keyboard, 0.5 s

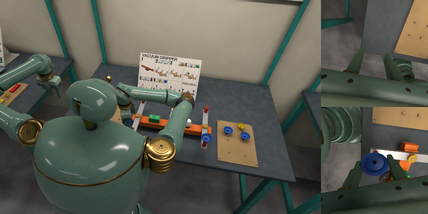R -149 827 680, 0 100 0, -16 0 99, 55. L -555 777 822, 0 100 0, 98 0 -19, 45. Base. Camera 1019, 2 72 69, 100 -3 0

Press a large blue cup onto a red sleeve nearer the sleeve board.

R> d7 f5 w1 x11
